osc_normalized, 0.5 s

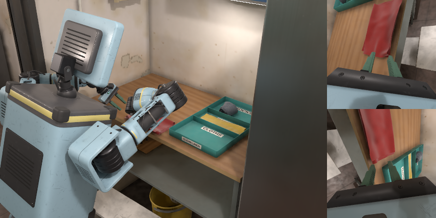R 562 20 82, 68 5 -73, 73 0 68, 36. L 579 276 84, 48 -48 -73, -84 0 -55, 36. Base. Camera -540 -1016 969, 66 58 -47, 66 -75 0

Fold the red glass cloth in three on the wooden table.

[0.033, 0.012, 0.002, -0.007, 0.050, 0.000, 0.09, 0.012, -0.018, -0.004, 0.070, 0.025, 0.041, 0.10, 0.000, 0.000, 0.000]
